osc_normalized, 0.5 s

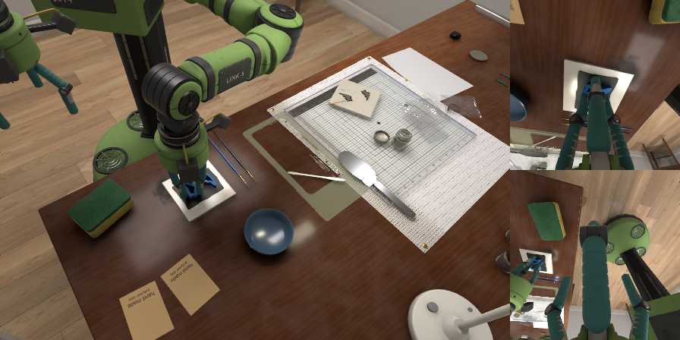R 475 91 165, 0 0 -100, 0 -100 0, 102. L 499 335 22, 3 1 -100, -9 -100 -1, 23. Camera 829 479 559, -59 -4 -81, -13 99 5

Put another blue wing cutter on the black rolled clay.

[0.000, 0.000, 0.000, 0.000, 0.000, 0.000, -1.00, 0.000, 0.000, 0.000, 0.000, 0.000, 0.000, 0.36]
